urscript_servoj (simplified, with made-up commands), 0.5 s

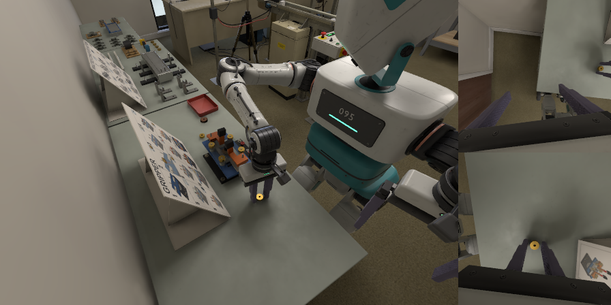R joints 104 18 -99 98 102 -83 -1, 422 -27 18, 1 0 -100, 98 -18 0, 36. L joints 136 62 -100 112 -58 110 -113, 346 293 207, 0 0 -100, 23 -97 0, 128. Torso joints 265. Base. Camera 684 266 651, -32 -60 -73, -85 52 -5
right: servoj([1.8086, 0.3088, -1.7318, 1.7153, 1.7789, -1.4512, -0.0104])
right: rq_move(184)
left: servoj([2.3736, 1.0848, -1.7527, 1.9505, -1.0164, 1.9168, -1.9805])
left: rq_move(0)
set_torso([0.265])
set_base([0.000, 0.000, 0.0000])

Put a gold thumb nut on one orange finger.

right: servoj([1.8046, 0.3087, -1.7343, 1.7164, 1.7741, -1.4474, -0.0091])
right: rq_move(255)
set_base([0.000, 0.000, 0.0001])
